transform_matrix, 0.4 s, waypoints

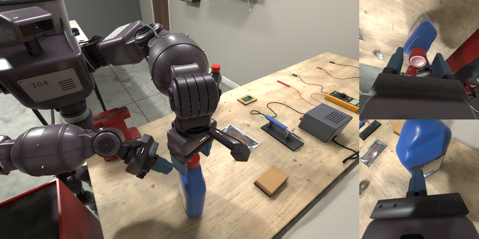R 771 235 133, 57 65 -50, 75 -66 0, 0. L 834 276 226, 0 0 -100, 20 -98 0, 66. Camera 1033 134 563, -65 37 -66, 52 86 -3
right matrix: 0.333 0.749 0.572 0.771 0.376 -0.662 0.648 0.235 0.865 -0.001 -0.502 0.133; gripper: 0.000
left matrix: 0.979 0.204 0.000 0.834 0.204 -0.979 0.005 0.276 0.001 -0.005 -1.000 0.226; gripper: 0.066

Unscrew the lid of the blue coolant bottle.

right matrix: 0.333 0.749 0.573 0.774 0.376 -0.663 0.648 0.242 0.865 0.000 -0.502 0.132
left matrix: 0.978 0.206 0.000 0.835 0.206 -0.978 0.004 0.277 0.001 -0.004 -1.000 0.217
